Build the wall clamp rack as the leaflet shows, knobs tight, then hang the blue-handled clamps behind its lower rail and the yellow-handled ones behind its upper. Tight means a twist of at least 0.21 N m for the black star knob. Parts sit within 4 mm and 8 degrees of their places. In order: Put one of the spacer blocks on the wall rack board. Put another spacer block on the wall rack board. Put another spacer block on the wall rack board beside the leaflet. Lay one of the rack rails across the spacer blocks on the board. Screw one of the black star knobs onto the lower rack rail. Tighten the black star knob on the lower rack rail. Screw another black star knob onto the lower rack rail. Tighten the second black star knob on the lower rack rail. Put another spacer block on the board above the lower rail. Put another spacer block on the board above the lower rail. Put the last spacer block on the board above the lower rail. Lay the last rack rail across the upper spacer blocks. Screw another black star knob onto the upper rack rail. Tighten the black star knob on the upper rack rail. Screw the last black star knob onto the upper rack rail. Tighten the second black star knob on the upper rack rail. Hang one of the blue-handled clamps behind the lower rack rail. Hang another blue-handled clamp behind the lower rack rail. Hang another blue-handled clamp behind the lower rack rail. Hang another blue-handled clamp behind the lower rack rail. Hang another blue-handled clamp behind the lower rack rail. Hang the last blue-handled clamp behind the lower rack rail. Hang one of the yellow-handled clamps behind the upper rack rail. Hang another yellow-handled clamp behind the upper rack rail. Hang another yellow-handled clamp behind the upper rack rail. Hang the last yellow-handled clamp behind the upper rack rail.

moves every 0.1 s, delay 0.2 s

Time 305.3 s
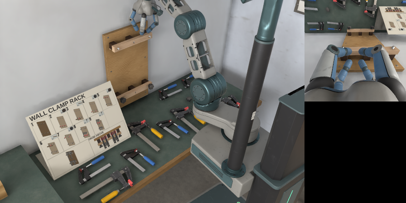C538 R488663599487598513401486508035t500473657i527500657m500527657r474500657e536631539

B492500500
B478500500
B463500500
B453500501
B449500501
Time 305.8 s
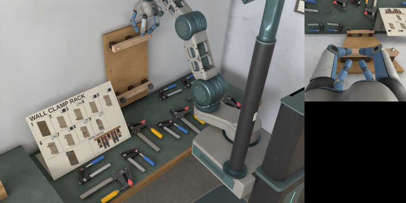C538 R492663594488598513401486508035t500473657i527500657m500527657r474500658e541631532

B452500500
B461500500
B474500500
hold
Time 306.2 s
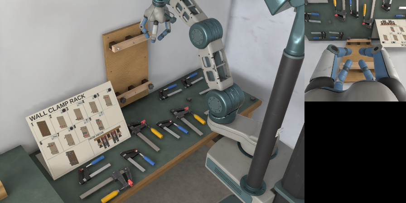C538 R504663575487598513401486508035t500473657i527500657m500527657r474500657e552631514

hold
hold
hold
hold
